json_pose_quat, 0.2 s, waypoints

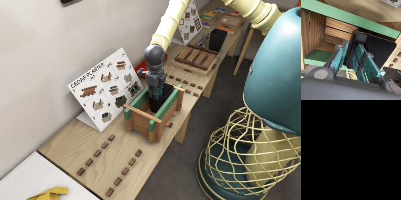R 634 218 196, -3 -8 -100, -24 -97 8, 24. Camera 454 902 854, 21 -68 -71, -96 -29 0
{"arm": {"position": [0.634, 0.218, 0.196], "rotation": [0.041, 0.992, -0.122, -0.008], "gripper": 0.024}}

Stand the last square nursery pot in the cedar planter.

{"arm": {"position": [0.633, 0.209, 0.218], "rotation": [0.040, 0.992, -0.122, -0.007], "gripper": 0.046}}
